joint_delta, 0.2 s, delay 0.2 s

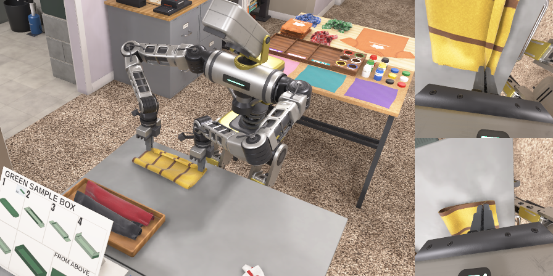R joints 65 78 -95 132 -115 72 -38, 283 -286 846, 0 0 -100, -99 -11 0, 3. L joints 79 5 -108 113 73 -77 28, 256 -37 847, -1 0 -100, -99 -11 1, 2. Torso joints 433. Base. Camera 1328 688 1952, -67 -44 -59, -58 81 5

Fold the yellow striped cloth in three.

R498502499501498498499506 L500498500500501497502515 B500500500
